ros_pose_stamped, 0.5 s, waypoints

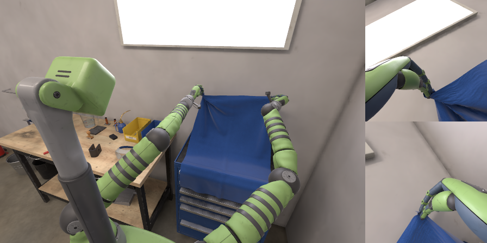R 963 -467 1378, 95 21 -25, 27 -93 25, 0, tips 13 31 147, 23 44 144, 5 43 143. L 961 -6 1365, 92 -16 -35, -35 6 -94, 0, tips 10 -32 146, 21 -40 142, 8 -47 146. Camera -174 -262 1761, 83 29 -48, 33 -94 -1
right_pose: {position: {x: 0.9629, y: -0.4667, z: 1.3776}, orientation: {x: 0.767, y: 0.187, z: 0.613, w: 0.013}}
right_gripper: {position: 0.0000}
right_thumb: {thumb_x: 0.0128, thumb_y: 0.0313, thumb_z: 0.1466}
right_index: {index_x: 0.0235, index_y: 0.0443, index_z: 0.1440}
right_middle: {middle_x: 0.0046, middle_y: 0.0432, middle_z: 0.1435}
left_pose: {position: {x: 0.9612, y: -0.0060, z: 1.3645}, orientation: {x: -0.530, y: 0.629, z: -0.434, w: 0.367}}
left_gripper: {position: 0.0000}
left_thumb: {thumb_x: 0.0096, thumb_y: -0.0323, thumb_z: 0.1456}
left_index: {index_x: 0.0207, index_y: -0.0398, index_z: 0.1422}
left_middle: {middle_x: 0.0083, middle_y: -0.0471, middle_z: 0.1464}

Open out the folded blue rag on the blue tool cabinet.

right_pose: {position: {x: 0.9661, y: -0.4682, z: 1.4701}, orientation: {x: 0.748, y: 0.178, z: 0.639, w: 0.015}}
right_thumb: {thumb_x: 0.0174, thumb_y: 0.0612, thumb_z: 0.1423}
right_index: {index_x: 0.0182, index_y: 0.0274, index_z: 0.1349}
right_middle: {middle_x: 0.0049, middle_y: 0.0336, middle_z: 0.1382}
left_pose: {position: {x: 0.9644, y: -0.0059, z: 1.4553}, orientation: {x: -0.491, y: 0.606, z: -0.486, w: 0.395}}
left_thumb: {thumb_x: 0.0166, thumb_y: -0.0630, thumb_z: 0.1416}
left_index: {index_x: 0.0179, index_y: -0.0257, index_z: 0.1339}
left_middle: {middle_x: 0.0056, middle_y: -0.0319, middle_z: 0.1384}
